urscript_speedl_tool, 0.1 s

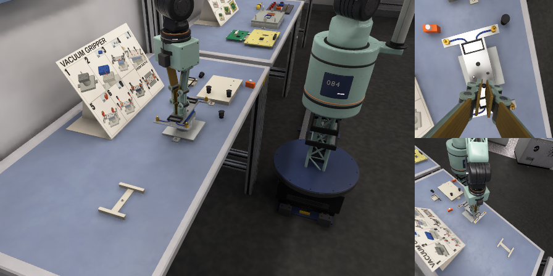R -93 577 958, 0 100 0, 73 0 -68, 8. Base. Camera 682, 0 59 81, 100 0 0

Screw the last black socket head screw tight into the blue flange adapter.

speedl(in_tool([-0.004, -0.003, 0.000, 0.00, 0.02, 1.54]), a=5)
rq_move(255)
set_base([0.000, 0.000, 0.00])
